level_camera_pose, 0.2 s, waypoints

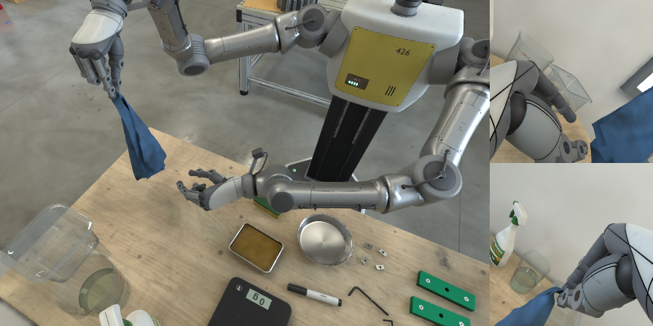R -272 366 455, -6 96 -28, -28 -28 -92, 0, tips 17 42 135, 18 54 135, 7 48 68, -11 47 60. L -143 590 386, -82 21 54, 56 5 83, 14, tips 15 -29 134, 16 -72 135, 7 -47 80, -11 -43 71. Camera 759, 1 80 60, 100 -1 0
R432591364494596472472472408000t500500500i500500500m500500500r500500500 L464647347418521554556505583014t500500500i500500500m500500500r500500500

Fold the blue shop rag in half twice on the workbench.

R432591363486595471485469406000t505538481i507467481r500499500
